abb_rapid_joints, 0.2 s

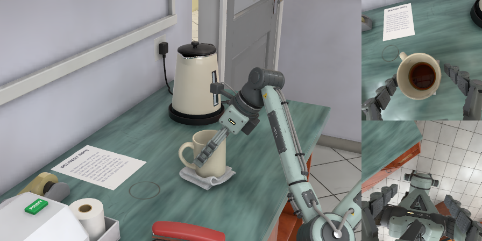R joints 153 15 -98 88 -29 101 -105, 332 27 330, 0 0 -100, 0 -100 0, 116. L joints -45 56 85 127 64 -107 37, 301 612 69, 37 39 -85, 72 -69 0, 110. Torso joints 286. Camera -591 962 614, 86 -27 -43, -30 -95 -1
T_ROB_R: MoveAbsJ [153.2,15.3,-98.1,87.9,-29.3,101.5,-105.4], vmax, fine, tool0;
T_ROB_R: g_MoveTo 116.0;
T_ROB_L: MoveAbsJ [-45.2,55.7,84.6,127.1,64.2,-106.7,37.5], vmax, fine, tool0;
T_ROB_L: g_MoveTo 109.8;
Set_torso [286.2];

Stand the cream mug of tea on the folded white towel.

T_ROB_L: MoveAbsJ [-45.0,56.0,85.4,127.4,64.7,-107.8,37.6], vmax, fine, tool0;
